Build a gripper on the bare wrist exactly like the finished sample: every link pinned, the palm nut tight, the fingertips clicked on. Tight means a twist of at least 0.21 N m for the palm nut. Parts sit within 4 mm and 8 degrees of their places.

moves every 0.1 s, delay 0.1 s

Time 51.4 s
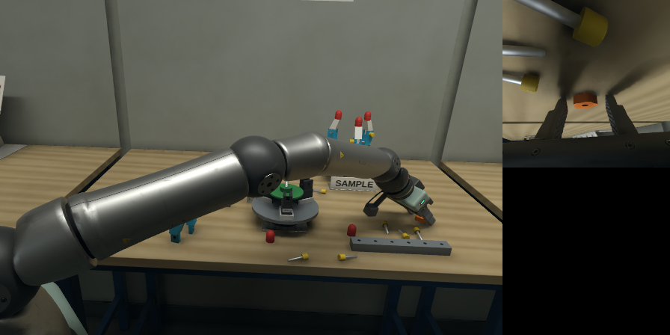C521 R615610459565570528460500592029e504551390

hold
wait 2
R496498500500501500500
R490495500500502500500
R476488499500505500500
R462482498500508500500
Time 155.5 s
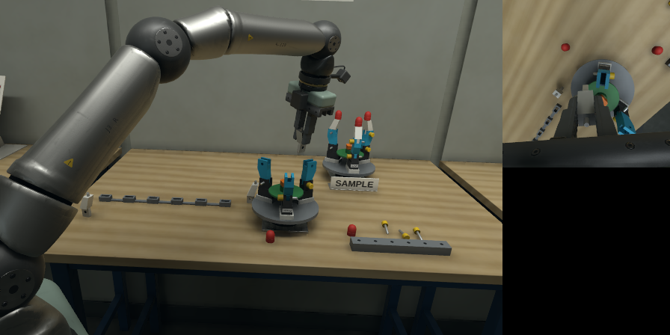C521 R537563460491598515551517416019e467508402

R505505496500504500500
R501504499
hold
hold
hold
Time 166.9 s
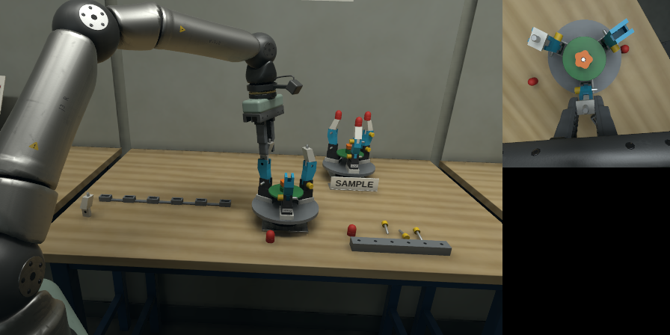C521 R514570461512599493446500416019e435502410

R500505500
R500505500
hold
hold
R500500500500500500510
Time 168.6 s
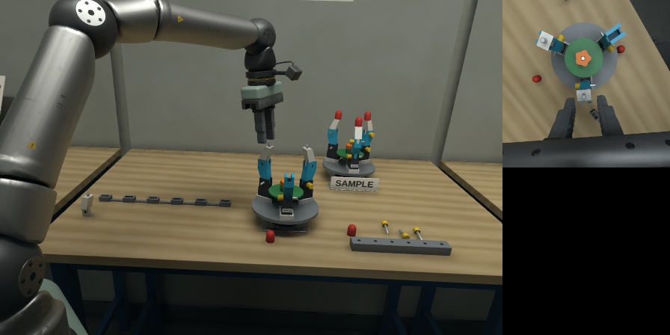C521 R510559461511599493447500415028e433498406

R451494495501496502500
R442502495501496502500
R442508495500496502500
R441516495500495502500
R441522496501495502500
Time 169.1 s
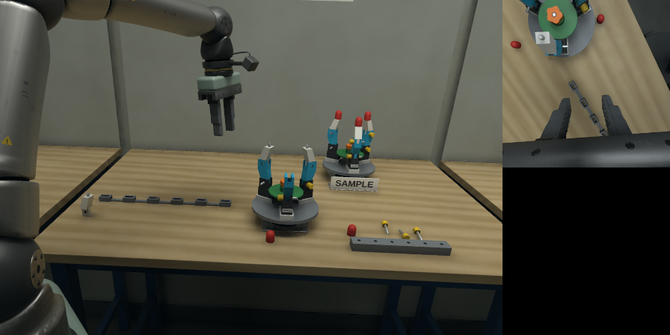C521 R482559459509600496454500411040e417488392

R440524495501496502500
R440525495500496502500
R441526495500495503500
R441526495501495503500e486496485
R440526495501495502500
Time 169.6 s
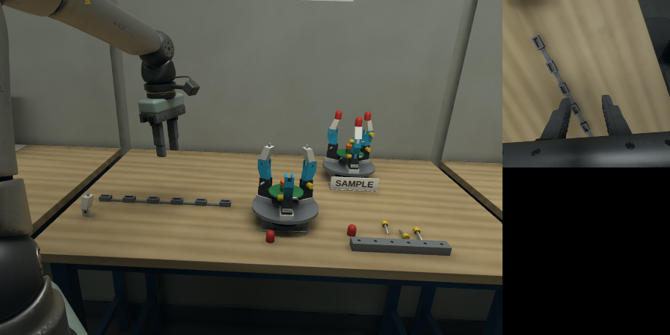C521 R445574456505600498463500407040e408483380

R440526495501495502500
R441525494500496503500
R442525494500496503500
R446523495501496502500
R454519496501496502500
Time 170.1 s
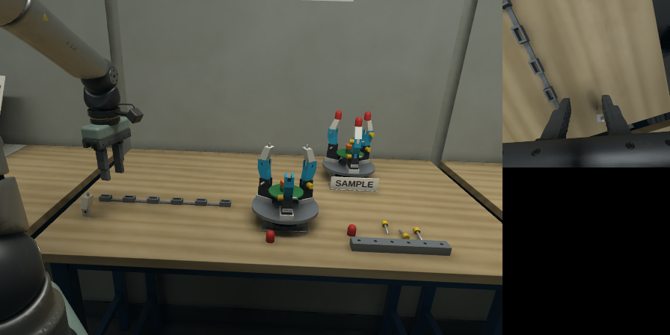C521 R416587454502600499470500405040e401484377

R469513497
R485507499500499501500
R495502500
hold
R500500500
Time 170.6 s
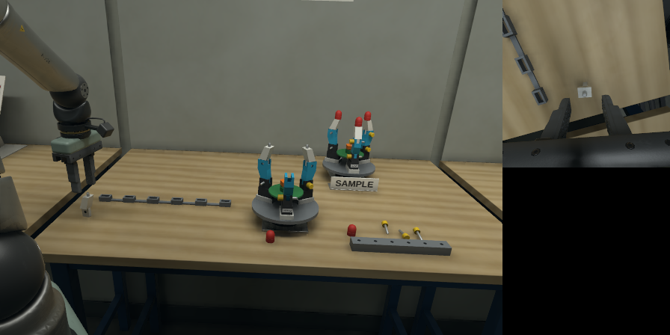C521 R404592453500600500473500404040e398485377

hold
hold
R500502500
R501506501
R501513501500501500500
R501519501
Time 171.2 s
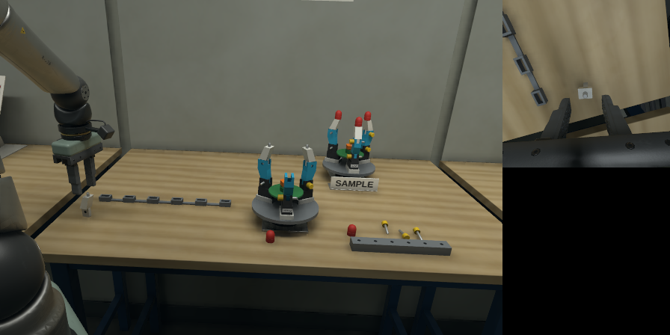C521 R404595454500600500472500404040e397486379

R500522500
R500521500
R500515500e492506507
R500508500
hold
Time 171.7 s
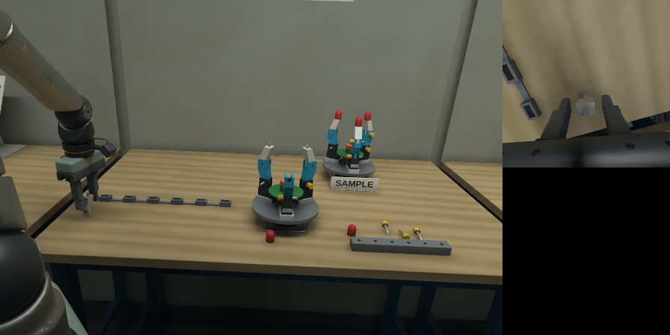C521 R404604454500600500472500404040e393489384

hold
hold
R500500500500500500460
hold
hold
hold
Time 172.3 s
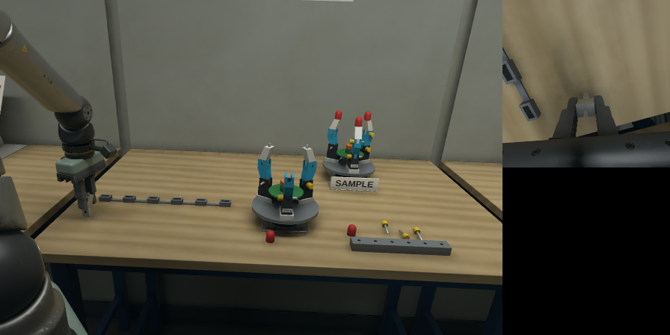C521 R404604454500600500472500404019e393489384

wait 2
R500498500
R503494500500499500500
R513487498500495500500
R525480497499489500500
R540474495498483500500
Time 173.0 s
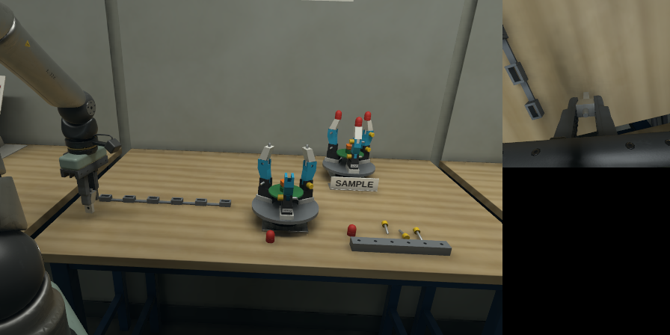C521 R410599453500600500481500402019e398486381

R552471494497478500500
R559471493497475500500
R560471493497474500500
R560471493497473499500
R561471493497473498500
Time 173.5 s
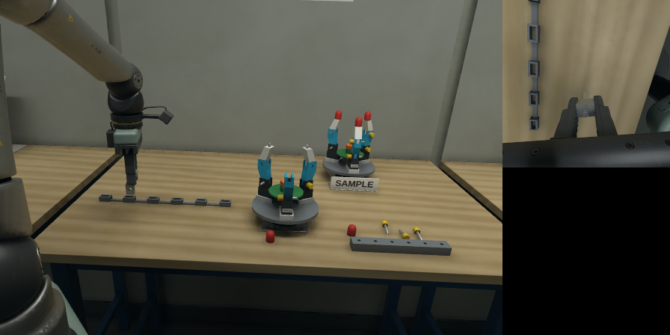C521 R441583448501600495528495404019e413482376

R561471494498474498500
R561471494498474499500
R561471493497473498500
R560473493497473498500e511502508
R560477494498474498500e511503511
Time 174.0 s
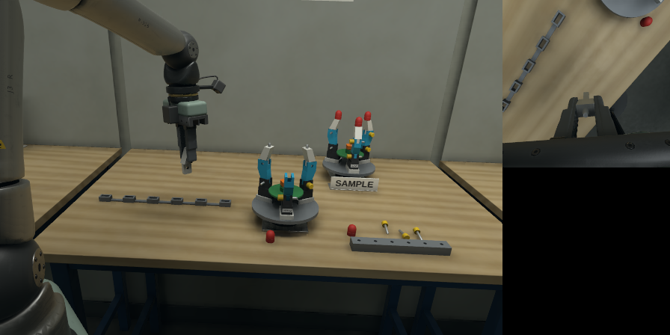C521 R475567444507599492571490430019e422482378

R561483495499474497500e514505513
R561491494499474497500
R560497494499473497500
R560500495499473497500
R557501495500475497500
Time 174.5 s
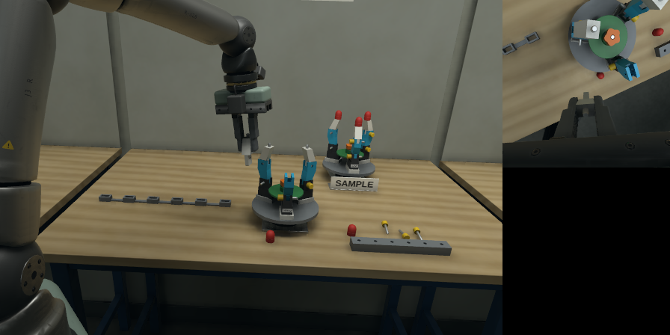C521 R509562440514599495595485473019e433485386

R545504496500481498500
R531507498500486498500
R516507500500492498500
R505505500
R501503500
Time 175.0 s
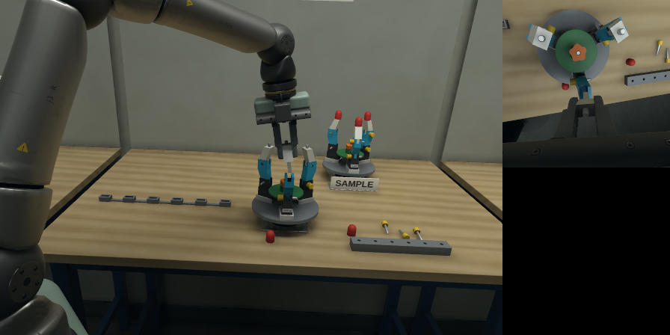C521 R524564439517598498598482495019e441489389

hold
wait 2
R499501500
R499503500
R499504500501500501500
R500503500
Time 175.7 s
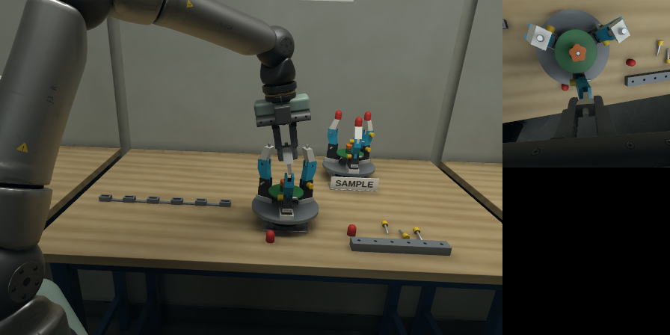C521 R524566439517599499598483495019e441489389

R500502500
R498501501
R498501500
R500501500
R501501500500500502500
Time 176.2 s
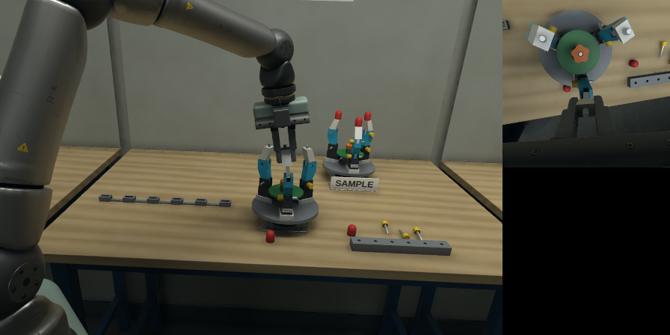C521 R523567439517599499598483495019e441489389

R502501500500500505500
R504502500500500508500
R503503500500500509500
R503503500500500509500
R502503499501500507500
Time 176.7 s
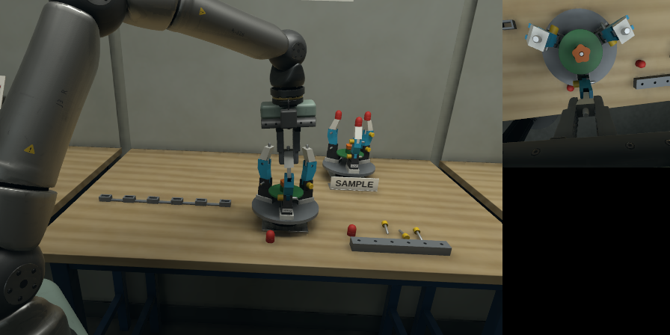C521 R524568439505600499600495495019e447492392

R501505500
R500504500500500501500
R500505500
R501505500
R500505500
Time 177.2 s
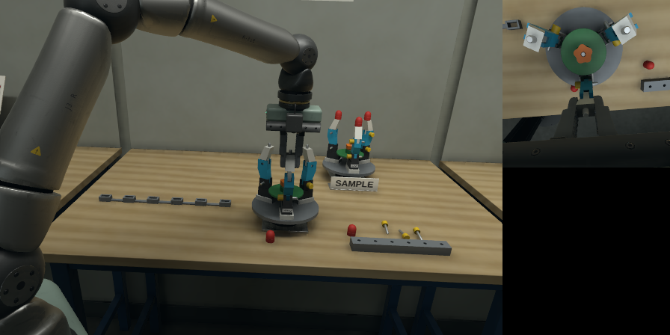C521 R525570439500600500600500495019e449493393

R500505500
R500505500
R500503500
hold
hold
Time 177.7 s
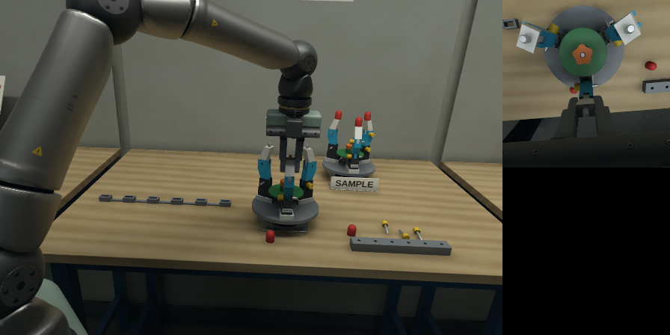C521 R525572439500600500600500495019e450493393

R500500500500500500510
R500500500500500500509
hold
hold
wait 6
R500496500
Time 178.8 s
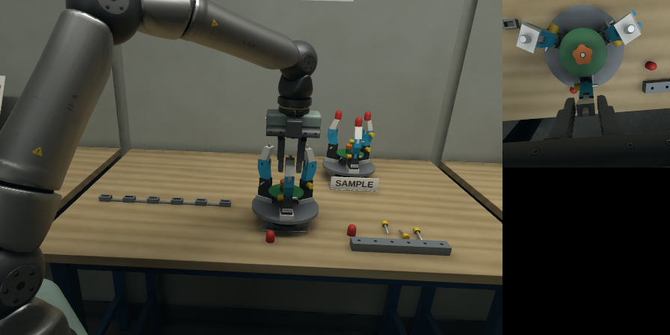C521 R525572439500600500600500495028e450493393

R500490500
R500479500e497498499
R503471500
R513474501501499498500
R527484501502499497491
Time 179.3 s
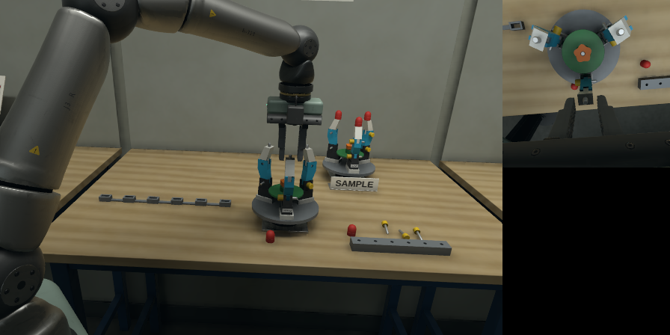C521 R526562439500600500600500495028e450493392

R543502503504500495500
R556519505505500493500
R562533504506499492500
R564541505506499491500
R564544504506499491500
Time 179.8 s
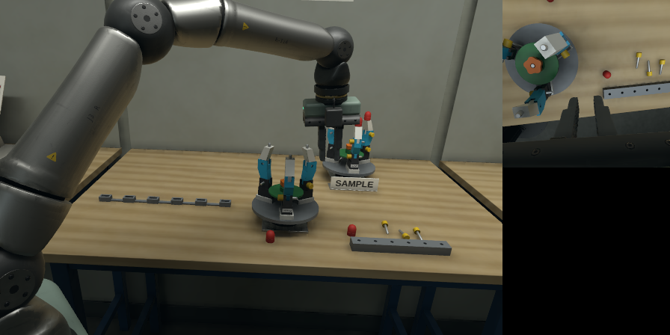C521 R553570440512599508599489496019e467505398

R564544505506499491500e540539508
R564544504506499491500
R563544505506499491500
R559541504506499491500
R551535504506499492500
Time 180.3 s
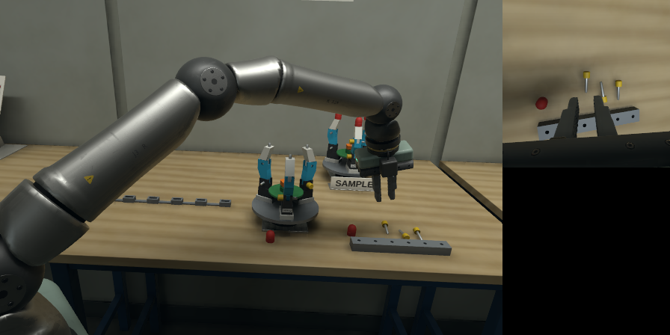C521 R588594442526595518596474496019e491531398

R535523503504500495500
R519513501502500497500
R507504501
R502501501
hold
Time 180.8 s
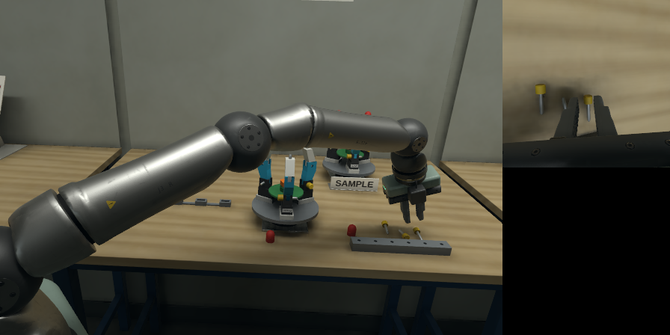C521 R601602443532592522595468496019e499542395

hold
R501502501
R503506502
R506513503
R507518504501500500500
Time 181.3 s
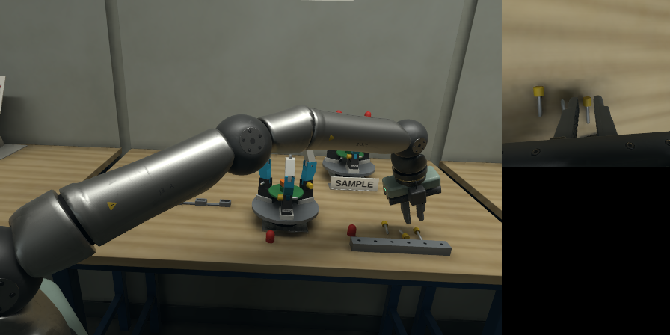C521 R602605443533592522594468495019e500547395

R505515503
R503508502
R501503501
hold
hold
